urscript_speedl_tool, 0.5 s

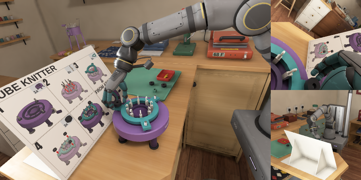R -93 304 425, 0 100 1, -77 0 -64, 36, tips 13 15 104, 17 64 105, 4 63 105. Base. Camera 425, -6 52 85, 99 11 0

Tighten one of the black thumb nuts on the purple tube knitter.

speedl(in_tool([0.000, 0.000, 0.000, 0.00, 0.00, 0.00]), a=5)
rq_move(188)
set_thumb([-0.002, 0.015, 0.000])
set_index([0.000, -0.018, 0.000])
set_middle([0.000, -0.017, 0.000])
set_base([0.000, 0.000, 0.000])
